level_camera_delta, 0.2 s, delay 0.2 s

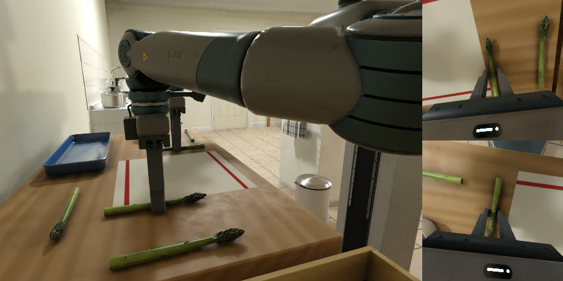R -119 221 807, 0 100 0, 28 0 -96, 28. L -104 220 426, 0 100 0, 27 0 -96, 27. Base. Camera 235, 0 24 97, 100 2 0

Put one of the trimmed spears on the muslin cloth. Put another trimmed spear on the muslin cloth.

R500501500500500500495 L499500501500500500496
